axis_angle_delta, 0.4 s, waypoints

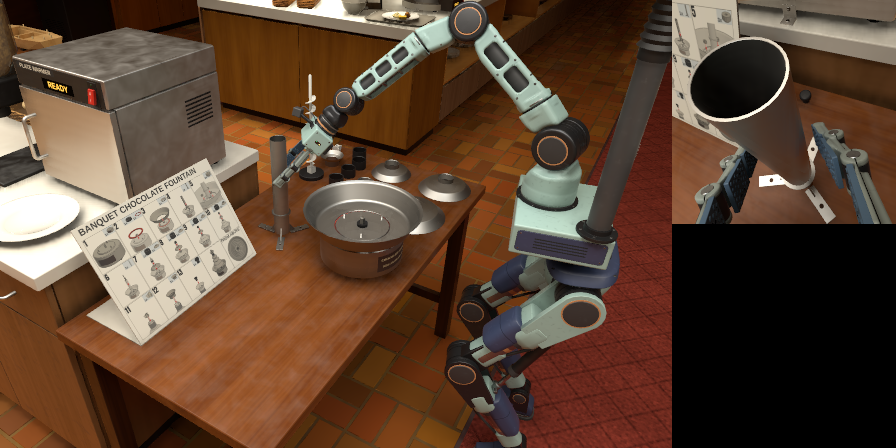R 736 71 202, 61 28 -74, 42 -91 0, 64. Base. Camera 151 1313 923, 27 -80 -54, -95 -33 1

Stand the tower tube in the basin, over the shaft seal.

position: 0.0 0.0 0.0; rotation: 0.02 0.92 0.40 0.1; gripper: 6.1
base: 0.0 0.0 0.0
